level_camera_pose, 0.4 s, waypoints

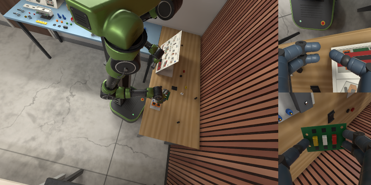R 340 938 389, 62 62 49, 15 -70 70, 63, tips 0 -38 145, 12 41 147, -12 41 147. L 258 973 716, -10 99 -12, 52 16 84, 14, tips 0 16 129, 12 -15 131, -12 -15 130. Base. Camera 1069, 10 91 40, 99 -11 0
R585735347562562549515430570063t500500500i500500500m500500500 L564743429490599488552516584014t500500500i500500500m500500500 B500500500

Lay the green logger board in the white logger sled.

R578740353531579553469456584048t500523494i500481497m500481497 L564743429489599488552516584014
